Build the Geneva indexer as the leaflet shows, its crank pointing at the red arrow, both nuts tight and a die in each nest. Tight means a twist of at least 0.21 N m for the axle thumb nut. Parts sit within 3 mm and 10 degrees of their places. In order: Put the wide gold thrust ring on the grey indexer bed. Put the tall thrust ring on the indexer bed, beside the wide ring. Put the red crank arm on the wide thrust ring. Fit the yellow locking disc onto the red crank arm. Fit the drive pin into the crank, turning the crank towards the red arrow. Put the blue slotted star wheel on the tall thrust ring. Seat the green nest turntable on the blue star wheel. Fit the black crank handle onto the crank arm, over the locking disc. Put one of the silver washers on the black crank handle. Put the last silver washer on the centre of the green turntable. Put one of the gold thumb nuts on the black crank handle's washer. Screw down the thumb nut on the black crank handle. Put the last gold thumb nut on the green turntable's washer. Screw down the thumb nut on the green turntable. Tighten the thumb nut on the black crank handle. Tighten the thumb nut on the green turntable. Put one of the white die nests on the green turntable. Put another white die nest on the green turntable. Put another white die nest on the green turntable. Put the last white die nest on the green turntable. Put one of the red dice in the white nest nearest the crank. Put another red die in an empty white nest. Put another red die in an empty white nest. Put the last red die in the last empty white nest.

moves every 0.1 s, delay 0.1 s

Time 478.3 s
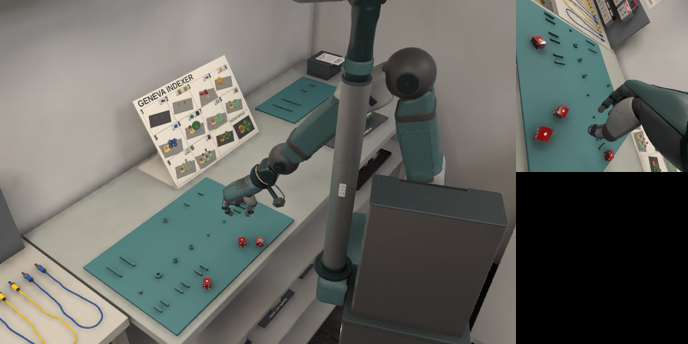C536 R486713499500597523400499504018t515524625i516570626m507543575e571597470

R503516479501494500500
R501512489500497500500
R500507495
hold
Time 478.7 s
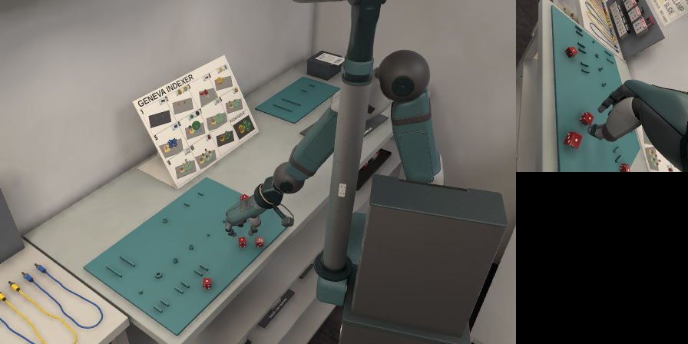C536 R487720490498597525400500493018t515524625i516570626m507543575e568598469

hold
hold
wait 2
R499505500501499500500
R499510500502497500500
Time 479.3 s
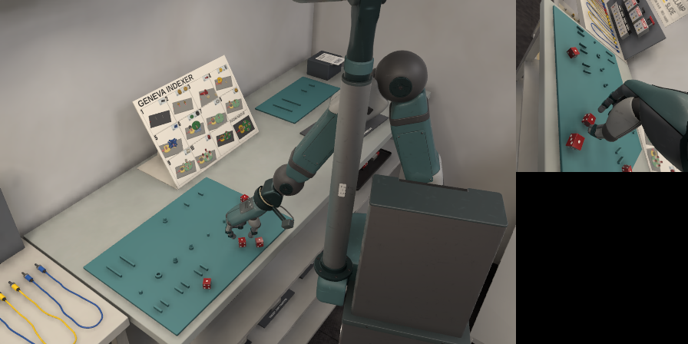C536 R487721489498597524400500493018t515524625i516570626m507543575e567598469

R499511500
R500510500
R500507500
R500504500
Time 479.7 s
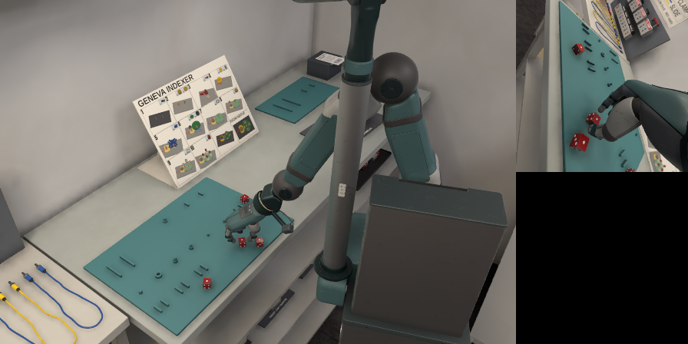C536 R487725489497597526400500491018t515524625i516570626m507543575e563599470

R500502500
hold
hold
Rt500507500i500493500
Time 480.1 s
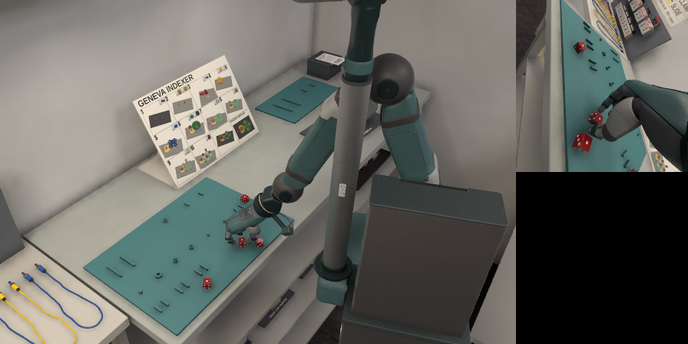C536 R487726489498597526400500491018t515524625i516570626m507543575e562600471

Rt500503500i500495500
Rt500507499i500493499m500500498
Rt500505500i500493500m499500500
Rt500504500
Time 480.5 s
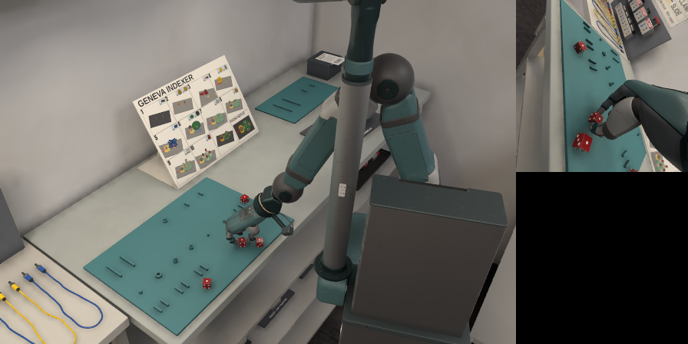C536 R487726489497597526400500491009t515530624i516564625m507543574e562600471

Rt500499500i500499500m500500501
Rt500503499i500496498m500500499
Rt501508498i501493497m500500497
Rt501511497i501491497
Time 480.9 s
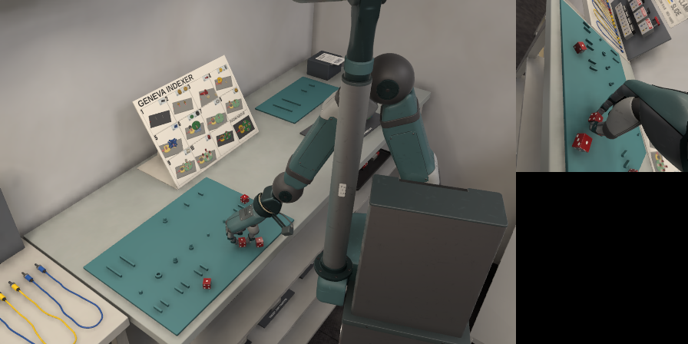C536 R487726489497597526400500491007t515530624i515561625m506544574e562600471

Rm500500497
Rt501511497i502491497m500500497
Rm500500497
Rm500500497
